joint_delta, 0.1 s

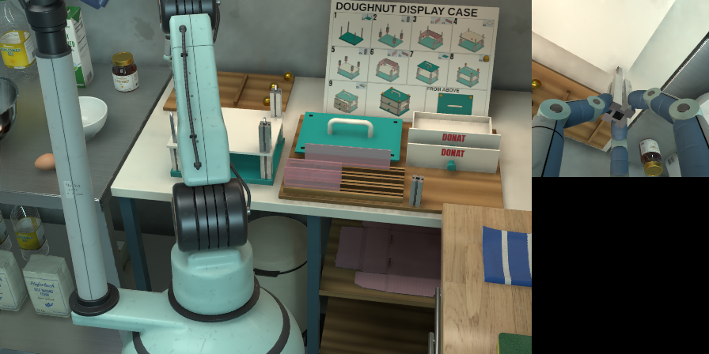R joints -20 33 66 -3 74 -70, 556 199 219, 1 0 -100, 0 100 0, 19, tips 0 -15 144, 16 8 145, -17 8 145. Torso joints 280. Base. Camera -945 -283 1088, 77 15 -61, 17 -99 -3

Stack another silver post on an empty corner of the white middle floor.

R500501504500494500485t500508496i474492485m526493485
